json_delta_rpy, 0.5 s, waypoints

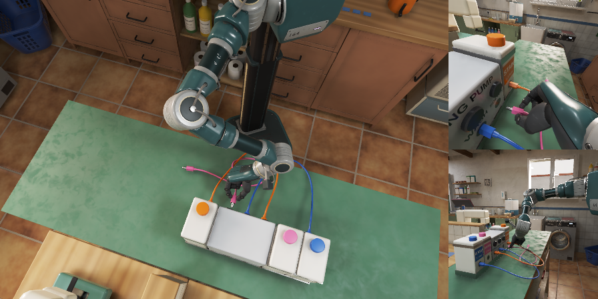R 467 -327 950, 40 -29 -87, -58 -82 0, 4, tips 17 33 124, 17 60 125, 6 45 63, -11 43 55, -22 42 50. Base. Camera 695 -440 1945, -37 12 -92, 31 95 0

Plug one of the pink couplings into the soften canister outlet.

{"arm": {"position": {"x": -0.1, "y": 0.8, "z": 0.9}, "grip": 0.00, "thumb": {"thumb_x": 2.0, "thumb_y": 17.8, "thumb_z": -6.1}, "index": {"index_x": 2.0, "index_y": -16.8, "index_z": -6.3}, "middle": {"middle_x": 0.0, "middle_y": 0.0, "middle_z": 0.2}, "ring": {"ring_x": 0.4, "ring_y": 0.5, "ring_z": -0.3}, "little": {"little_x": 0.8, "little_y": -0.5, "little_z": -0.7}}, "base": {"forward": 0.0, "left": 0.2, "turn_left": 0.0}}
